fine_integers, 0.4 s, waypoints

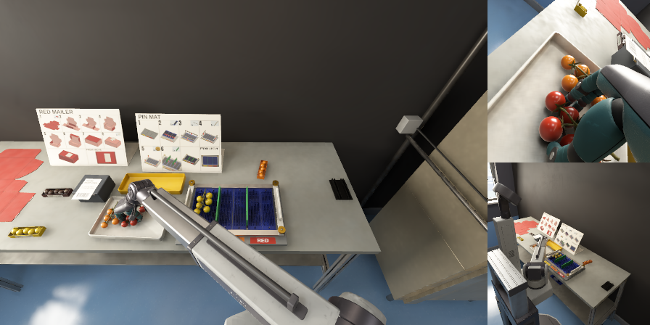R 471 667 22, 0 0 -100, 6 100 0, 49, tips 15 15 122, 24 79 123, 6 78 123, -9 31 78, -19 32 70. Base. Head 1 46. Camera 34 175 832, 70 2 -72, 3 -100 0
47142,66654,2219,-1019,-31383,48,4852,1535,1514,12196,2388,7926,12300,606,7805,12325,-901,3144,7792,-1856,3230,7036,0,0,0,252,8002

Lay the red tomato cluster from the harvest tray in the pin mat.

47162,67018,2201,-1019,-31386,42,4358,1535,814,12196,2390,6140,12305,607,7343,12353,-916,3128,7752,-1731,3196,7022,-2,11,1,268,8001
